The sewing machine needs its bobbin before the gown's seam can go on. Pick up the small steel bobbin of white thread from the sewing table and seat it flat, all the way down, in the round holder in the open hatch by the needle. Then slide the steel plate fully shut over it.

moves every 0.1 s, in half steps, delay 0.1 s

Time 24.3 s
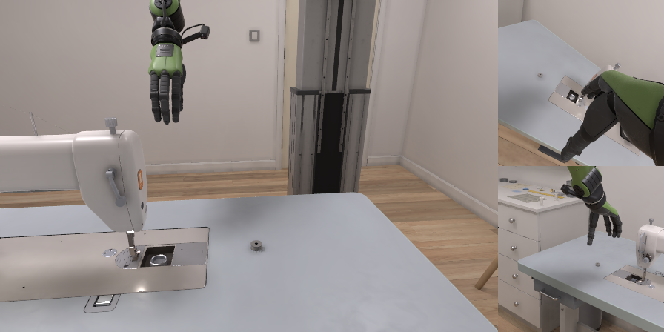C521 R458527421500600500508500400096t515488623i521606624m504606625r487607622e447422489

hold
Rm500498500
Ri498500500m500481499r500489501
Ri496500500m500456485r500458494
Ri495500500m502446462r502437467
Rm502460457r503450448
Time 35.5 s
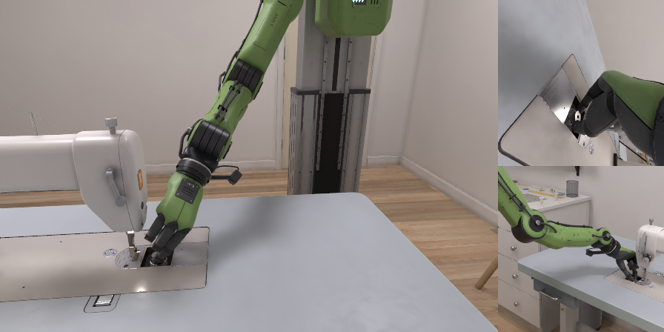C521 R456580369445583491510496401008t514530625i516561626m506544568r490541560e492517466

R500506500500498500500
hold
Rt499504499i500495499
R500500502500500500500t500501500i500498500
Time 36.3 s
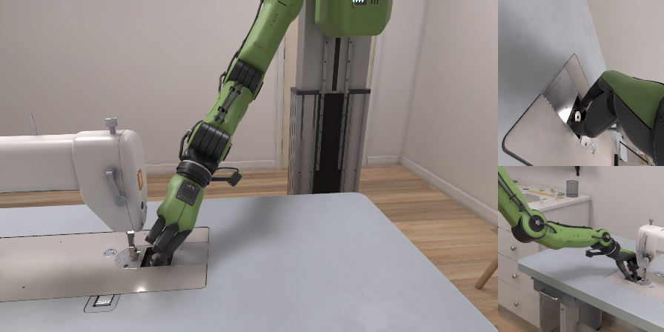C521 R456581370445583491511496401011t514528625i516562626m506544568r490541560e493518466

Rt500498500
hold
R502498502
R502492502t500498500
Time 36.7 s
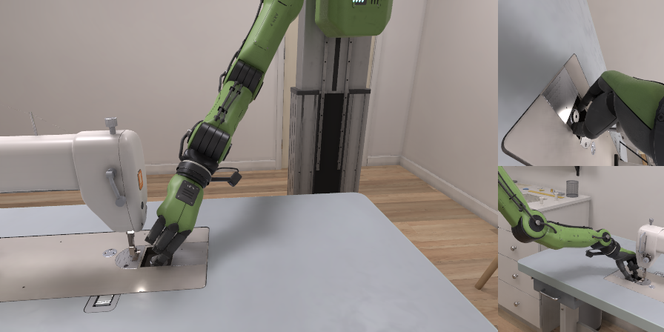C521 R456581370445583491511496401014t514526624i516566626m506544568r490541560e493518466

R504488500t501503500i499496499m500500506r500499505
R508484501t501506499i500493498m500500504r500499504
R518482501m500500501r500500501
R528480504500496500500m500500498r500501498
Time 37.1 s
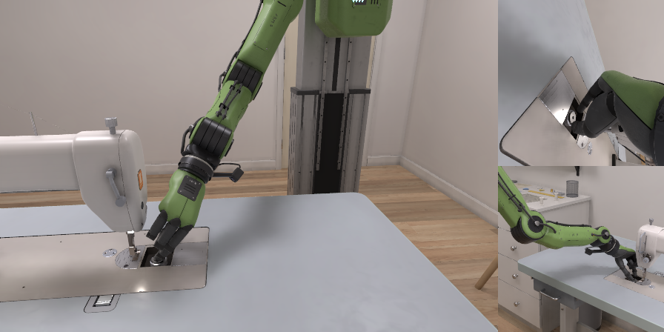C521 R458578370445583491511496401007t515530624i516561625m506543572r490540564e492518467

R540482505500494500500t500502500i500499501m500500503r500500502
R550488505500490500500t500502501
R554496506500488500500t500502501i500499501
R548502505500490500500t500504500i500496500
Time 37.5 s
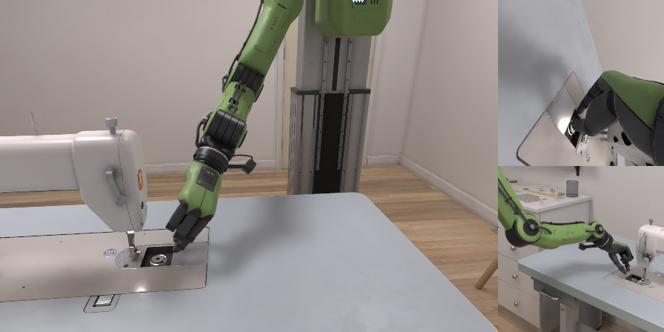C521 R467575371445583488517496401004t515533624i516559625m506543574r490541565e493520471

R540506505500490500500t500505500i500495500
R530510504500492500500t500505500i501495500
R520510501500494500500t500504500i501495500
R512512501t500505500i501496500
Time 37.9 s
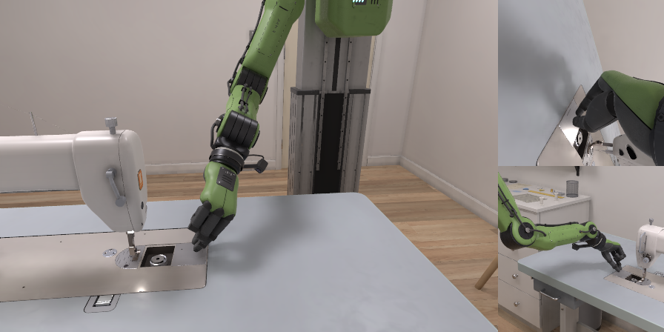C521 R474576372446583484523496403000t515538624i516554626m506543574r490541566e496522474

R506512500500498500500i500497500
R504514500t500505498i500494498m500500499r500500499
R502514500500498500500t501506498i501493498m500500497r500500497
R500518502t501505498
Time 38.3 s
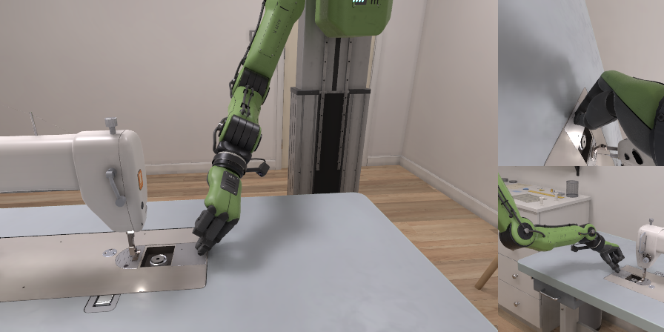C521 R475578371446583483525496403000t514540624i517552626m506543574r490541565e497523474

R496522504m500500497r500500497
R490522503502502498500m500500497
R482522503504504498500r500501498
R476522502504506498500m500500498
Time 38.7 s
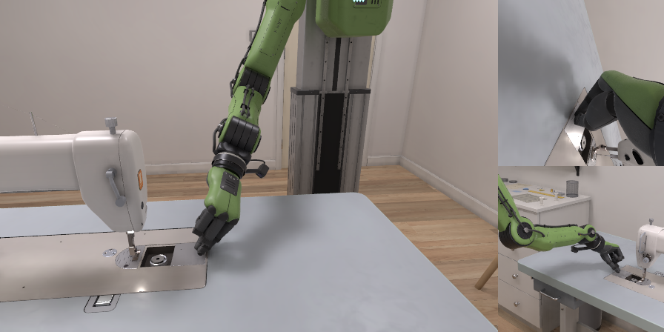C521 R475578371446582481525494403000t514540624i517550625m506544570r490541562e497523474

R468522502504506498500
R462522501504508500500
R456522501504510498500
R454522501504510498500
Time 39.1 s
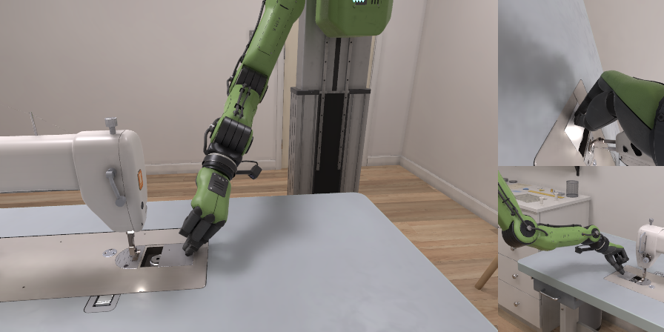C521 R469578370446582484520494402000t513539624i517550625m507544568r490542561e496521472

R458522501504510498500
R466522502504508498500
R472522504t502506499i500497499m500500501r500499501
R478522504504504500500
